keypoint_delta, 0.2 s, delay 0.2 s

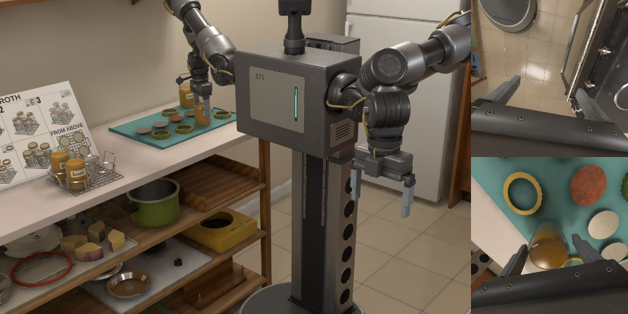R -163 728 2204, 0 100 0, -46 0 89, 86. L 288 573 1069, 0 100 0, 70 0 -71, 110. Base. Camera 801, -1 39 92, 100 4 0

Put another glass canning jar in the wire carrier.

R500500500486500526515500472 L500500500 B500500500
